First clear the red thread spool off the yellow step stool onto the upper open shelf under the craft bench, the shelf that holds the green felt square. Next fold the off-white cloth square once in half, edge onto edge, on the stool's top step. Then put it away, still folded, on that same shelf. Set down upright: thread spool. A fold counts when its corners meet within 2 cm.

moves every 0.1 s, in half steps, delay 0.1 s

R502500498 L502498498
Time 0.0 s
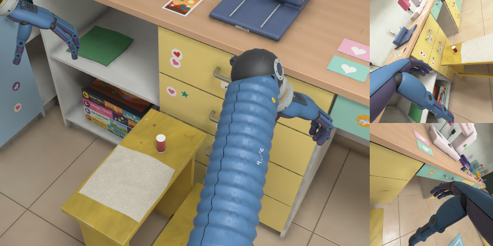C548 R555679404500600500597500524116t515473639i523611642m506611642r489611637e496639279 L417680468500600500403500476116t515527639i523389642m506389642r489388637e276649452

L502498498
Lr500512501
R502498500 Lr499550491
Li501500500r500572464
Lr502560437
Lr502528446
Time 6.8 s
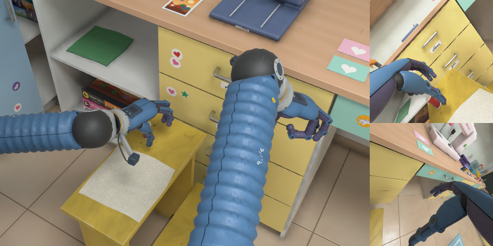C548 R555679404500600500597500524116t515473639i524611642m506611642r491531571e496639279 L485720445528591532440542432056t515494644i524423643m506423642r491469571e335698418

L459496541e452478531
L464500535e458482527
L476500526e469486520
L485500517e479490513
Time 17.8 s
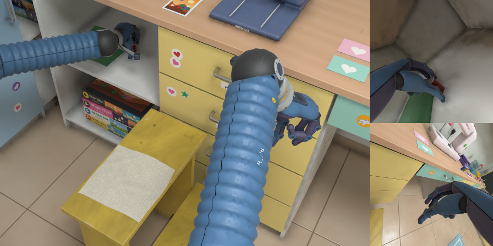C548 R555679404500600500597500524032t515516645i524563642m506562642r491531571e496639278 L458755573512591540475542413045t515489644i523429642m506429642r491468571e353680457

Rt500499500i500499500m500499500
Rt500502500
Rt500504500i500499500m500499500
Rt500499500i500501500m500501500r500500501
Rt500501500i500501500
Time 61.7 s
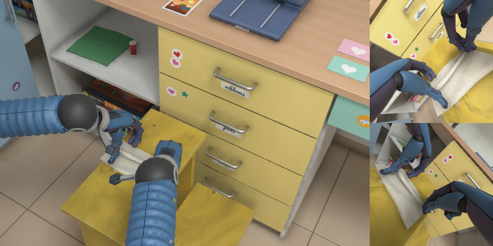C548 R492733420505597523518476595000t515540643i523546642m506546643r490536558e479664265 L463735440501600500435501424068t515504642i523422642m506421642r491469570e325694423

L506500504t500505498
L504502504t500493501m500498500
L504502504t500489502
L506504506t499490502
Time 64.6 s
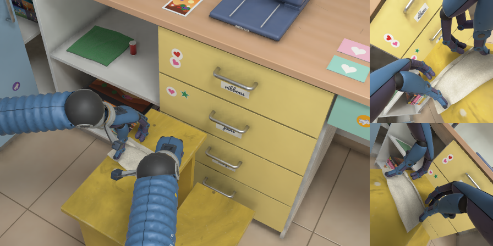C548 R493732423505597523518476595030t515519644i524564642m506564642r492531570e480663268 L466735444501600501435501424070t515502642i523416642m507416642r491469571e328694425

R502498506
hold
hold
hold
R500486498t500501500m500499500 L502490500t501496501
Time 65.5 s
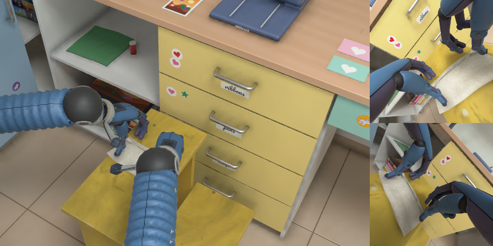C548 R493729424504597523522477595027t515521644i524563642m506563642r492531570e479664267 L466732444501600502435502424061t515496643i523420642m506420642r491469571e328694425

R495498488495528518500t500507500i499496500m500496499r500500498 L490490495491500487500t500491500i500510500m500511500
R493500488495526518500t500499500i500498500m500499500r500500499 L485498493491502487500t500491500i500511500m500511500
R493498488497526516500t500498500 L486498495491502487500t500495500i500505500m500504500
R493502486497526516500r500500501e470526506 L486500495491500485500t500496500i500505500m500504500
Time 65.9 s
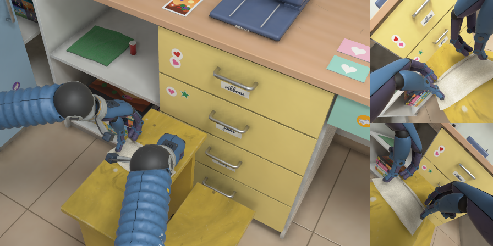C548 R491728421495598520542484589019t515526644i523560642m506560641r492531569e472671267 L464729443509600497435503424033t515482644i523434642m506434642r491469571e322693424

R495500486495528516500r500500501e473522510 L488500495491500485500t500497500i500501500m500501500r500500499
R497500488495526516500 L488506495491502489500t500492500i500503499m500504499r500500497
R495504490497524514500 L490510495493502490500t499499500i500501500m500502500r501500500
R497514492497514508500 L494514498496500494500r500500501
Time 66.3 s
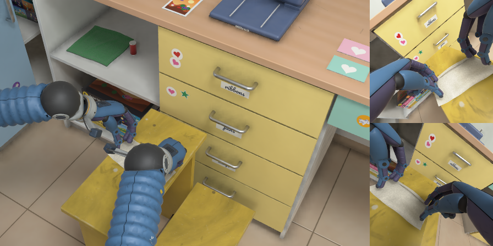C548 R489729419487597519561493579024t515522644i524560642m506561642r492531570e466676266 L462730441519598490435505425024t515477644i523438642m506438642r491469570e314691422

R498520494 L500516498
R500522496 L502518498
R500520498 L502518498t500501500
R502512500 L502510498
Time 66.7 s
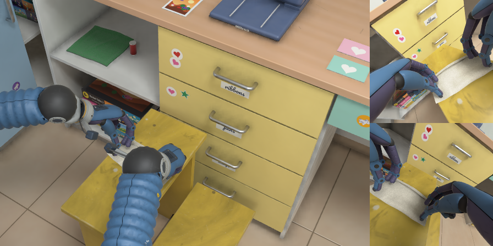C548 R488732417484597519566496575024t515522644i524560642m506561642r492531570e463678267 L461733441521597488435505424023t514477644i524439642m506439642r491469570e312691420

hold
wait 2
R502500500 L500502498
R502502500 Lt501501500
R502506498 L502504498
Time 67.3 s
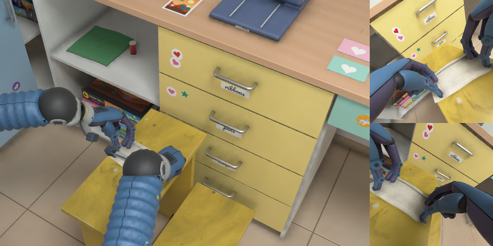C548 R488734418484597519565496576024t515522644i524560642m506561642r492531570e463678267 L461735441521597488435505424024t515478644i524439642m506439642r491469570e312691420

R500506498
R500506498 Lt500501500
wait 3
R502506500t499496500i500504500m500504500 L502504500t500505500i500497500m500496500
R504506502t499491500i500508500m500507500 L504504502t500510500i500493500m500493500
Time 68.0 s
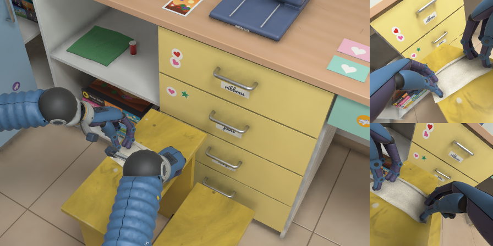C548 R488735417484597519565496576024t515522644i524560642m506561642r492531570e463678267 L461735441521597488435505424024t515478644i524439642m506439642r491469570e312691420

R504506504t499486499i500510500m500510500 L504504504t500515499i500490500m500490500
R504506504t499482498i500511500m500510500 L504504502t499518498i500489500m500489500
R504506504t499480497i500511500m500511500 L504506502t499520497i500490500m500489500
R504504502t499479496i500511500m500511500 L506504504t499520496i500490500m500489500
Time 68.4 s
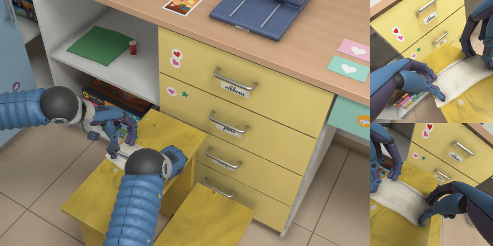C548 R489735418484597519565496576046t515511644i524571642m506572642r492531570e463678268 L462735442521597487435505424047t516490644i524428642m507428642r491469570e313691421

R504504502t499480495i500510500m500511500 L504504504t499519495i500490500m500490500
R504504504t499486496 L504502504t498513496
R504502504 L506502504
R504502504t500498499 L506502504t499503499m500497501
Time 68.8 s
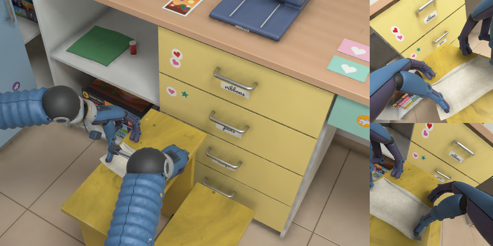C548 R490735419484597518565496576078t515490641i524584642m506583642r492531570e463678269 L463735443521597487435504424078t516510641i524417642m507417642r491469570e314691421

R504504504t500501500 L506502504t499499500
R506504504t500504501m500502501 L506502504t499496501m499496501
R506504504t500505501 L506502506t499494502
R506506504t500507501m500503501 L506504506t500496502i500501500m500499501
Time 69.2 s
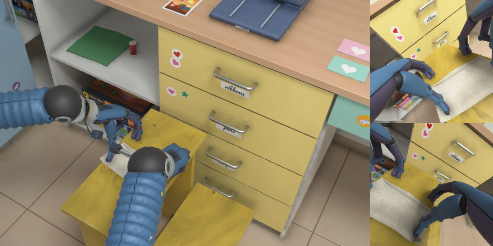C548 R490735420484597519565496576082t515487640i524585642m506584641r492531570e463678270 L464735444521597488435505424082t515513640i524415642m506416642r491469570e315691422

R506506504t500507502 L506504506t500490503i500504500m500504500r500500498
R506506504t499507501 L506504504t500483504i500507499m500508499r500500496
R504506504t499506501 L506504504t500480505i499508499m500508499
R504506504t499506501 L504506506t500482504i499507499m500507499r500499496
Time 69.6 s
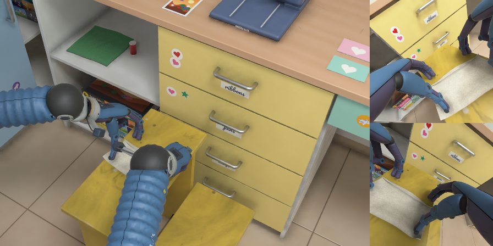C548 R491735421484597518565496576077t516493641i524585642m506586642r492531570e464677272 L465735445521597487435504424073t515508641i524419642m506419641r491468568e316691422

R504506504t499505501 L504506504t499500500i500493501m500492501r500500504
Rt498505501 L504506502
Lt498504499m500492501
Lr500500501
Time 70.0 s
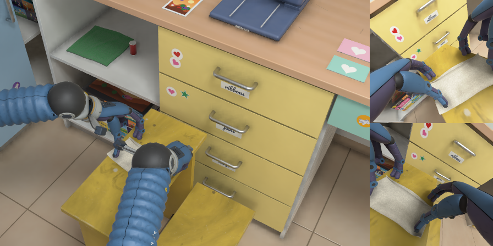C548 R492735422484597518565497576075t516496642i524585642m506586642r492531570e464677273 L465735446521597487435504424069t516501643i523417642m506416642r491469570e317691423

Rt498505501m499501501 L500504498t498502499
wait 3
Lt497501499
Rm500500501
R502506498i500498501m500498500 L500502498t498499500i500502500m500502500
R502494498t500506501i500495500m500495499 L500490498t499495501i500505500m500505500
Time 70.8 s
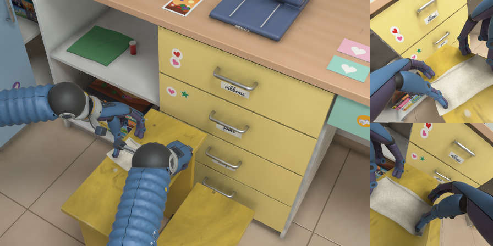C548 R492735422484597518565496576073t515498642i524585642m506586643r492531570e464677273 L465735446521597487435504424072t516502642i523415642m506415642r491469571e317691423

R502482498t500508501i500491500m500491499 L500478498t499492501i500508500m500508500
R500478496502502500500t500510502i500490500m500490500 L500476498t500489501i500510500m500510500
R498480494t500510501i500489500m500489500 L498482494t500489501i500511500m500511500
R495488492t500505500i500495500m500495500 L495488490t500498501i500501500m500501500
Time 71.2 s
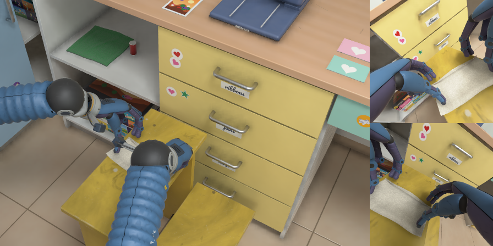C548 R492732422484597519566496575053t515508644i524575642m506576642r492531570e464677272 L465731446521597488435505424052t515492644i523425642m506425642r491469571e316691423

R495494490t500504500i500495500m500495500 L495494490t500493501i500504499m500504499r500500498
R495500488500500500500t500501500i500499500m500499500 L495498490t500497500i500503500m500502500r501500500
R493500490t500505500i500497499m500497499r500500499 L495498490i500505500m500505500r501500500
R493502490502500500500t500501500i500499500m500499500r499500500 L495498490t500499500i500501500m500501500r500500501
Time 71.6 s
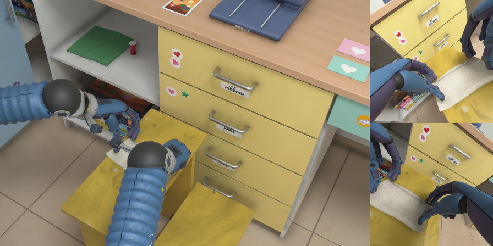C548 R490731420485597519566496575042t515513644i524569642m506570642r492531570e464678270 L463731444521597488435505424040t515486645i523431642m506430642r492469570e315691422

R495504490t500504501i500498500m500498500r499500500 L495502490t500490501i500504499m500505499r499500497
R498510494t500499500i500500501r500500501 L497510492t500498500i500501500m500501500r499500500
R500514498 L500516496t500502499r500500501
R500518498 L500518498
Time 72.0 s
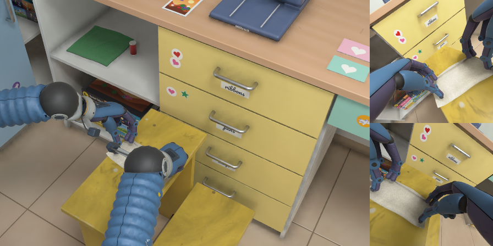C548 R489732419485597520566495575037t515516645i524568642m506568642r491531571e462679268 L462732442521597488435505424033t515481645i523433642m506433641r491469569e314691421

R502516500 L500516498t500503500i500499500
R500510500 L502510498t500502500
hold
hold
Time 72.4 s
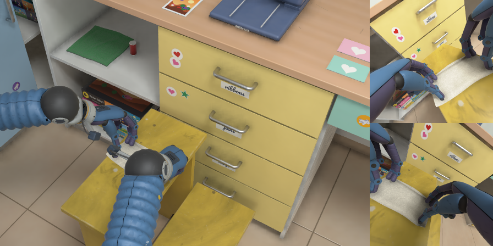C548 R489734419485597520566495575039t515514644i524568643m506568642r491531571e462679268 L462734442521597488435505424037t515484644i523432642m506432642r491469571e313691420

Rt500501500 Lt500501500
hold
L500504498
Rt499501500 L500504498502500500500t500502500
hold
L502504498
hold
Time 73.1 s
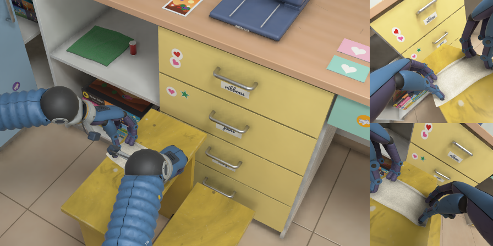C548 R489734419485597520566495575038t515515644i524568643m506568642r491531571e462679268 L462734442521597488435505424038t515485644i523432642m506432642r491469571e313691420

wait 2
Rt500499500i500502499m500502500 Lt499504499i500498500m500498500
R504506500t500495500i500505500m500505501 L502504500t499508499i500494500m500494500
R504506502t500490499i500508500m500508500 L504504504t499513498i500491500m500491500
R504504504t500490499 L506504504t499515498
R504506504t499491499 L506504504t499512498
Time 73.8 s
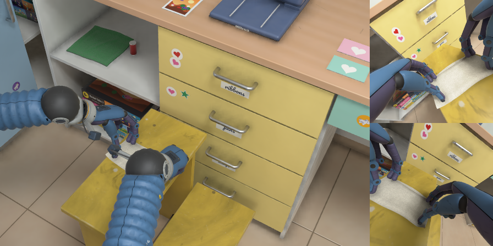C548 R490734419485597520566495575047t515511644i524573642m506573642r491531571e462679269 L463735443521597488435505424048t515490644i523426642m506426642r491469571e314691420

R506506502 L506504504t499509498
R506504502 L506504504t499505499
R504506500t499499500i500499500 Lt499496501i500502500m500502500r500500499
Rt500508501i499496499m500497499r500500498 Lt500487502i500505499m500505499r500500496
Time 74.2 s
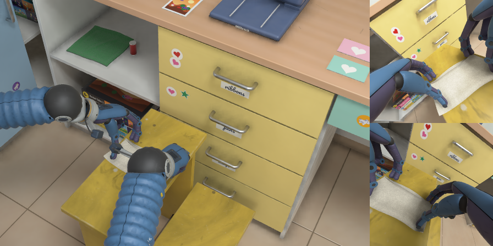C548 R490735420484597520566495575058t515503643i524576642m506576642r491531571e462679270 L464735444521597488435505424063t515501643i523423642m506423642r491469571e315692421

R502504496498500500500t500515503i499493499m500494499r500500496 L502502498500500500500t500499500i500499500m500499500r500501500
R502506498t500518502i499492498m500493498 L502504500498500502500t499497500r500500501
R504506500498500500500i500495499m500495499r500500496 Lt499499500i500497501
R504506498498500502500t499508501i500497500m500497500r500501496 L502502500498500502500t499498500
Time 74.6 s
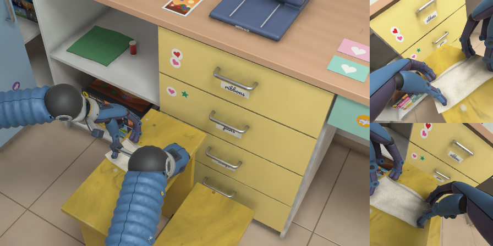C548 R490734420484597519566497575044t516511645i523569641m506571641r491531567e462678270 L464735444521597487435504424058t516497643i523423642m506423642r491469570e315692422

R502504498t499504500i500498501m500497501
Rt499501500r500501497 L502504500t499498500
R502506498r500501497
Ri501499500m500499501r500501499
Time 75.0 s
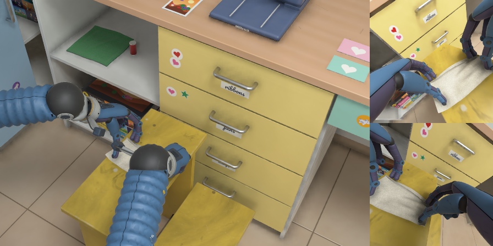C548 R490735420483597518566498575035t516517645i523566641m506566641r491532563e463678271 L464735444520597486435502424058t515496643i523423642m506422642r491469570e316692422

Rt499500500r500500501
Rr500500503 Lt498498500m500500501
Rr500499504
R502506498 L500506500
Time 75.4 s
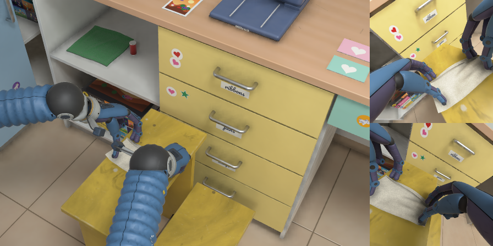C548 R490735420483597518566498575034t516516645i524565641m506566642r491533564e463678271 L464735444520597486435502424057t515495643i523423642m506423642r491469570e316692422

Rt499500500r500499503
L500504498
Rr500500502
Lm501500500
Rt499500500i500500501
Rr500500501
hold
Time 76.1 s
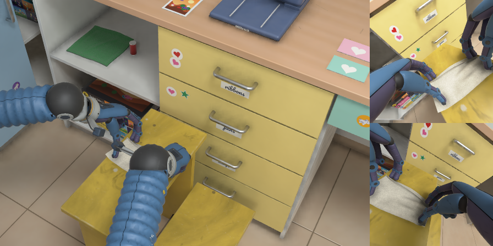C548 R491735420483597518566498575035t516516644i524565642m506565642r491532568e463678271 L464735444520597486435502424057t515494644i523423642m507423642r491469570e316692422

Ri500499500
Lm499500500
R502506498t499497500i500504500m500504501
R502506500502500498500t499490499i500511500m500511501r500499501 Lt499500500
R504506500504500496500t499486499i500516500m500515501r500499502
R504508500t499487498m500513500
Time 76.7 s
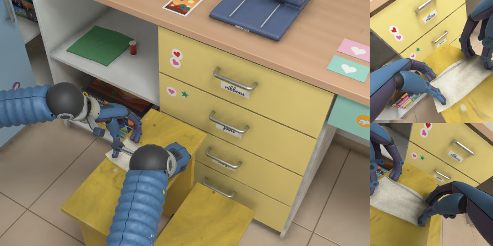C548 R491735421484597519566497575046t516511644i524572642m506572642r491531569e463678271 L464735444520597486435502424057t515495643i523423642m506423642r491469570e316692422

R504508500502500498500t499490498m500509499 Lm500499501
Rt498493498m500503499
R502506500t498494499m501500500
R504506500m500498500
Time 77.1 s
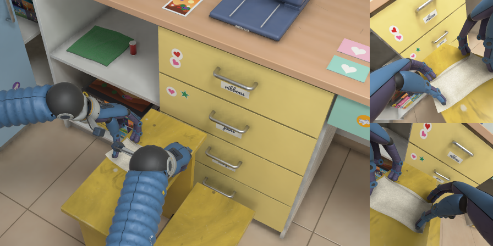C548 R491735421485597520566495575066t516501643i524581642m506583642r491531571e462678271 L464735444520597486435502424057t515495643i523423642m506423642r491469570e316692422

R504506500t498496499
R504506500t498499500
R504506500
R504506500t497502500 Lm500498500
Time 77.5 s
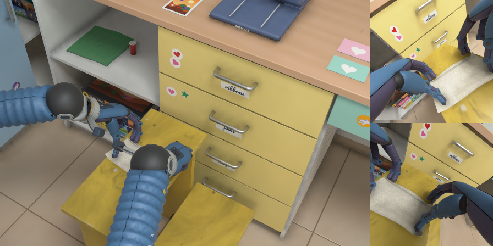C548 R492735422485597520566495575070t516497642i524581642m506581642r491531571e462678272 L464735444520597486435502424057t515495643i523423642m506423642r491469570e316692422

R504506500t497503500
Rt497504501
Rt497505501
Rt497505501
Rt497506501 L502496500t500498500i500502500m500501500
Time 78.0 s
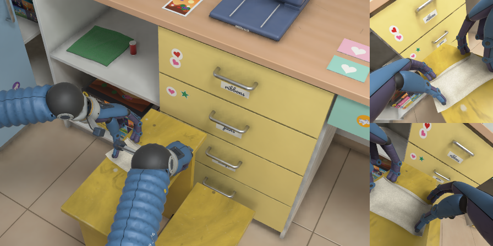C548 R492735422484597519566496575069t515497642i524581642m506581642r491531571e463678272 L464735444520597486435502424057t515495643i523423642m506422642r491469570e316692422

Rt497507501 L502488502t500495501i500506500m500505500
Rt498507501 L502480502t500492501i500509500m500509500
Rt498507501 L500480500t500495501i500505500m500511500
L498482498t500496500i500506500m500505500
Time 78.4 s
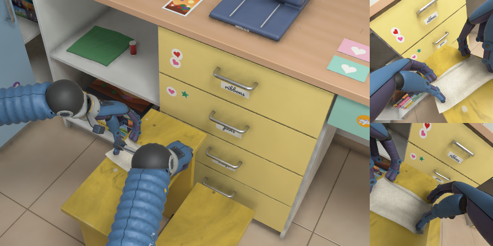C548 R492735422484597519566496575066t514500643i524581642m506581642r491531571e463678272 L464732444520597486435502424044t515488644i523430642m506429642r491469570e316691423

L494490496502502500500t500497500m500504500
L490496495t500497500
L490500495i500502499
Rt499504501 L492504495502500498500t500491501i500504499m500505499r500500498
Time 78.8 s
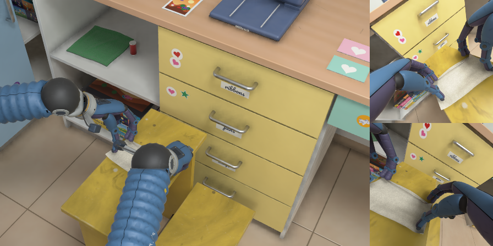C548 R492735422484597519566496575065t514502643i524581642m506581642r491531571e463678272 L462731443520597487434503425035t515485645i523434642m506434642r491469570e314691423

L496510496t500501500i500499500m500500499r500500501
L498516496t500500499m500499500r500500501
L500518498t500503499
L502516498
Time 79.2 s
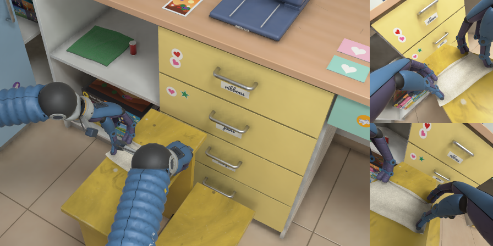C548 R492735422485597519566496575065t514502643i524581642m506581642r491531571e463678272 L461733443521597487434504425034t515483644i523434642m506435642r491469571e312691421

L502510498
Rt500504501
hold
hold
Rt500503501
hold
Lt500502500
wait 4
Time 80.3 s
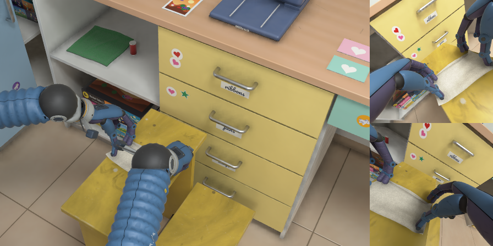C548 R492735422485597519566496575065t515501643i524581642m506581642r491531571e463678272 L461734443521597487434504425034t515483644i523434642m506435642r491468571e312691421

hold
Lt499502500
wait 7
Lt500504500i500498500m500498500
L502504500t500508499i500495500m500494500
L504504502t500511499i500493500m500492500
L504506502t499510499
L504504502t499508499
L504504504
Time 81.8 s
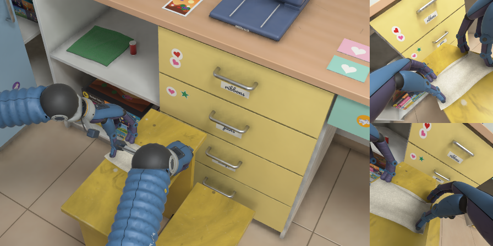C548 R492735422485597519566496575065t515501643i524581642m506581642r491531571e463678272 L462735444521597487434504425050t516492644i523427642m506427642r491468571e313691421

L504504504t499501500i500501500
L504504502t499492501i500504499m500503499r500500498
Lt499484502i500506498m500506498r500500496
Lt500480502i499507498m500507498
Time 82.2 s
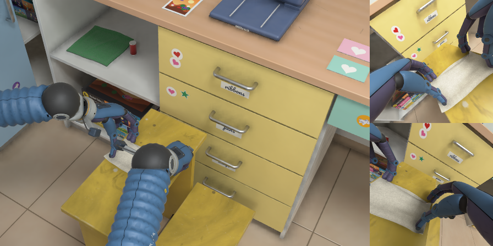C548 R492735422485597519566496575065t515501643i524581642m506581642r491531571e463678272 L462735444521597487434504425053t516496643i523428642m506427642r491468570e314691421

Lm500506499r500500496
Lt499491501i500504500m500504500r500499496
Li501503501m500503501
Lt499498500r500499497
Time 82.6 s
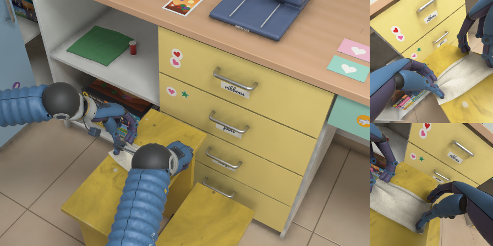C548 R492735422485597519566496575065t515501643i524581642m506581642r491531571e463678272 L462735444521597487434504425031t516481645i523435640m506435640r491468565e314691422

Lt499499500r500499497
Li500500501m500500501r500499499
Lm500500501r500500501
Rt499504500 Lt499499500r500500503
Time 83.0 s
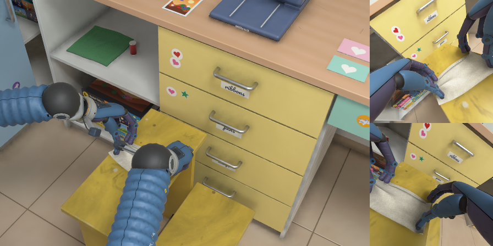C548 R492735422485597519566496575065t515501643i524581642m506581642r491531571e463678272 L462735444521597487434504425030t516482645i524437641m506436641r491467561e314691422

Li500501500r500501504
hold
Rt499502500 Lm500501500r500501503
hold
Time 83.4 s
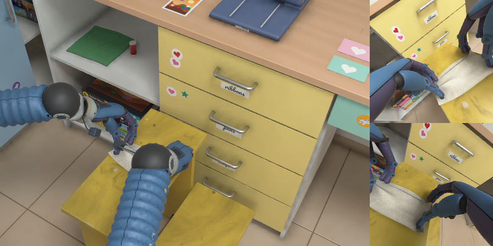C548 R492735422485597519566496575063t515503643i524581642m506581642r491531571e463678272 L462735444521597487434504425030t516482645i524437642m506436642r491468565e314691421

Rt499501500 Lr500500502
Rt498500500
Lr500500501
hold
Rt498500500
Lr500500501
Lt499500500
Rt499500500
hold
Rt499499500
hold
hold
Rt498499500
hold
hold
hold
hold
hold
hold
hold
Rt498499499
hold
hold
hold
Rt498498499
hold
hold
hold
Rt498497499
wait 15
Rt498497499
hold
hold
hold
hold
Rt499497499
hold
hold
hold
hold
Rt498498500
hold
hold
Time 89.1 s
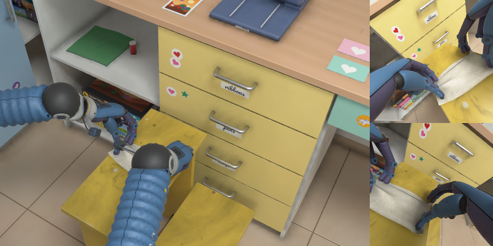C548 R492735422485597519566495575067t515500643i524581642m506581642r491531571e463678272 L462735444521597487434504425030t516482644i524438642m506437642r491468569e314691421

hold
Rt498500499 L502498500500500500500
hold
hold
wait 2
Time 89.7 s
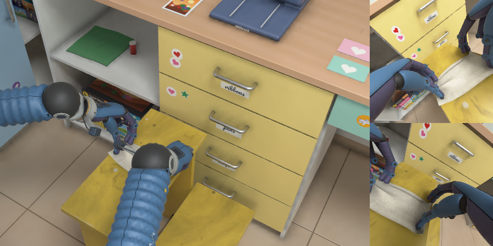C548 R492735422485597519566496575066t515501643i524581642m506581642r491531571e463678272 L462734444521597487434504425030t516482644i524438642m506437642r491468569e314691422

Rt499500500
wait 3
Lt499500500i500499500m500499500
Lt499505500i500493501m500493501r500501501
Lt499510499i500488500m500488500
Rt498501500 Lt499511499i500488500m500488500
Lt500510499r500500501
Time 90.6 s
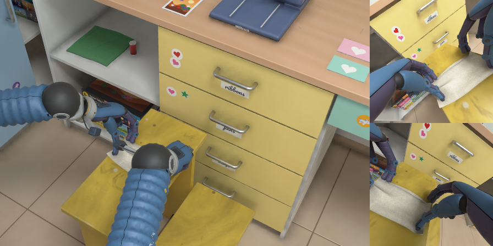C548 R492735422485597519566495575066t515500643i524581642m506581642r491531571e463678272 L462734444521597487434504425045t515488644i524428642m506428642r491469570e314691422

Lt500507499
Lt500505499i500499500
hold
hold
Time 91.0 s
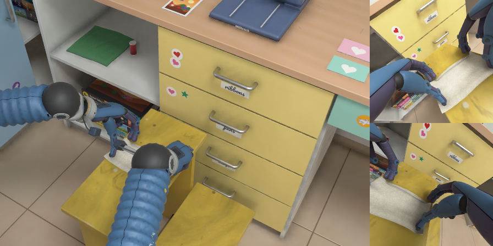C548 R492735422485597519566496575066t515501643i524581642m506581642r491531571e463678272 L462734444521597487434504425058t515496643i524424642m506423642r491469571e314691422

Lt500501500
Rt499501500
Rt499502500 Lt499500500
R500496498 Lt499499500
R500478498 Lt499498500
R504460496t499500500 L502490498t500498500
R509450489502498498500t500498500 L500476498t500498500
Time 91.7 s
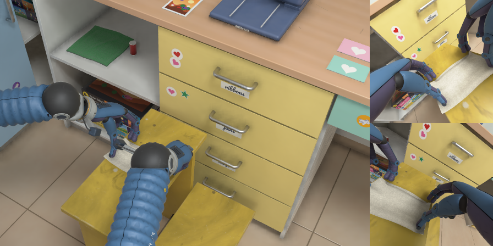C548 R492733422485597519566495575063t514503643i524581642m506581642r491531571e463678272 L462735444521597487434504425058t515496643i524423642m506423642r491469571e314691422

R518452475502492496500t501498500 L504466496502502502500
R535456454501484492500 L511462491502504504500
R550458436501478488500e554456440 L525466484502512506500
R557460426501474486500e559446430 L537480477505524508500
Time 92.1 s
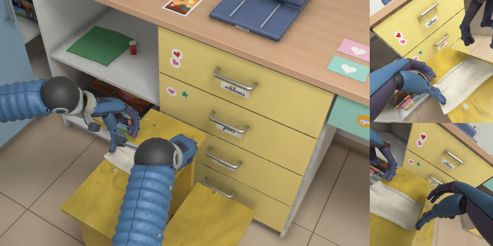C548 R496723417488597520561492579065t515501643i524581642m506581642r491531571e468674265 L463728444520597487433504426055t515494644i524423642m506423642r491469571e315691423

R559460422503472484500e557442426 L544492471507530510500
R561460422503472484500 L548496471507532512500
R559460422503472486500 L552496468507532514500
R559460424503474488500 L554498466507532512500
